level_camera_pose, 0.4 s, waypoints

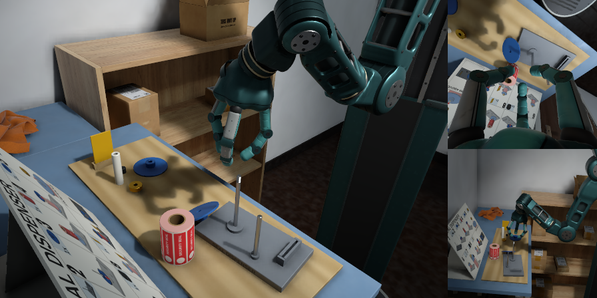R 26 306 504, -13 99 -7, 68 4 -74, 32, tips 0 -24 152, 21 12 152, -21 12 152. Camera 1344, 2 51 86, 100 -4 0
R506576376487599493568504426032t500500500i500500500m500500500

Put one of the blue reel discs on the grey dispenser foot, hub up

R503590383456588481540500408032
